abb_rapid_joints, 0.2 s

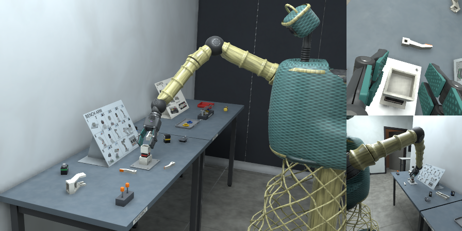R joints 117 -4 33 83 32 -23 81, 796 263 120, 5 68 -73, 100 -6 1, 56. Torso joints 659. Base. Camera 97 2040 764, 29 -92 -25, -95 -31 3
MoveAbsJ [116.5,-4.5,33.5,83.5,32.3,-23.4,81.1], vmax, fine, tool0;
g_MoveTo 55.5;
Set_torso [659.4];
Set_base [0.0,0.0,0.0];

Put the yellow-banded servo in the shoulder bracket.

MoveAbsJ [118.9,-1.2,33.1,87.3,32.9,-22.2,80.9], vmax, fine, tool0;
